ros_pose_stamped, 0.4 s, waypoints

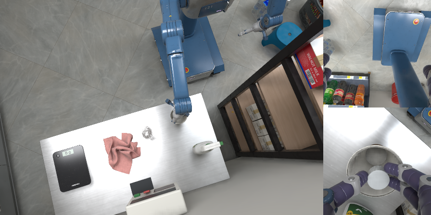R 668 -350 131, 0 0 -100, -64 77 0, 22, tips 0 -20 145, 12 17 146, -12 21 147. L 307 225 34, -24 0 -97, 0 -100 0, 126, tips 0 75 145, 12 -74 147, -12 -74 147. Camera 832 -490 1396, -17 5 -98, 29 96 0
right_pose: {position: {x: 0.6678, y: -0.3503, z: 0.1312}, orientation: {x: 0.342, y: -0.940, z: 0.000, w: 0.001}}
right_gripper: {position: 0.0224}
right_thumb: {thumb_x: 0.0000, thumb_y: -0.0202, thumb_z: 0.1452}
right_index: {index_x: 0.0115, index_y: 0.0173, index_z: 0.1458}
right_middle: {middle_x: -0.0115, middle_y: 0.0213, middle_z: 0.1467}
left_pose: {position: {x: 0.3072, y: 0.2245, z: 0.0338}, orientation: {x: 0.992, y: 0.000, z: -0.123, w: 0.000}}
left_gripper: {position: 0.1261}
left_thumb: {thumb_x: 0.0000, thumb_y: 0.0751, thumb_z: 0.1454}
left_index: {index_x: 0.0115, index_y: -0.0741, index_z: 0.1465}
left_middle: {middle_x: -0.0115, middle_y: -0.0741, middle_z: 0.1465}

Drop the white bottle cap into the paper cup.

right_pose: {position: {x: 0.6679, y: -0.3507, z: 0.1309}, orientation: {x: 0.343, y: -0.939, z: 0.000, w: 0.000}}
right_gripper: {position: 0.0275}
right_thumb: {thumb_x: 0.0000, thumb_y: -0.0238, thumb_z: 0.1452}
right_index: {index_x: 0.0115, index_y: 0.0204, index_z: 0.1459}
right_middle: {middle_x: -0.0115, middle_y: 0.0245, middle_z: 0.1468}
left_pose: {position: {x: 0.3073, y: 0.2240, z: 0.0337}, orientation: {x: 0.992, y: 0.000, z: -0.124, w: 0.000}}
